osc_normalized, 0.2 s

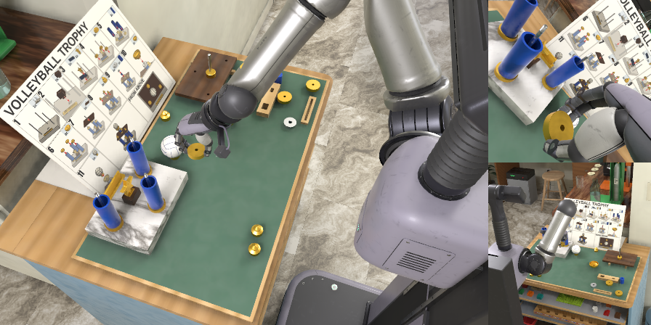R 486 -86 148, 0 0 -100, 100 2 0, 32, tips 13 15 105, 20 60 105, 5 59 106, -8 35 48. Base. Camera 207 372 866, 19 -53 -83, -94 -33 -1

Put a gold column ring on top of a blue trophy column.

[0.076, 0.108, 0.197, -0.003, 0.000, 0.177, 0.57, 0.000, 0.000, 0.000, 0.000, 0.000, 0.000, 0.000, 0.000, 0.000, 0.000, 0.000, 0.000, 0.000, 0.000, 0.000]
